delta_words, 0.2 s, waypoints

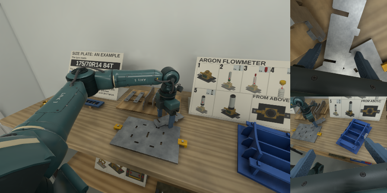R 350 39 3, -8 60 80, 99 -1 11, 110. L 91 345 412, 1 100 1, 45 0 -89, 75. Base. Head 34 28. Camera 367, 0 48 88, 100 0 0

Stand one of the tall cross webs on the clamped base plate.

R right 0 L down 1 close 40 B500500500
